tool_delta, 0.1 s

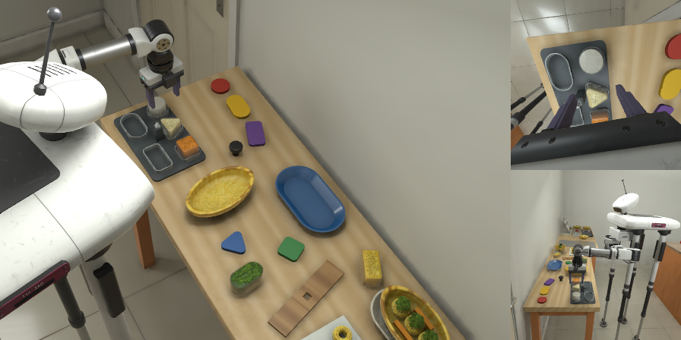R -197 1303 1255, 0 100 1, 78 0 62, 71. Base. Camera 1418, 4 79 61, 100 -5 0

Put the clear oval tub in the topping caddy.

R447498497500500515499 B500500500
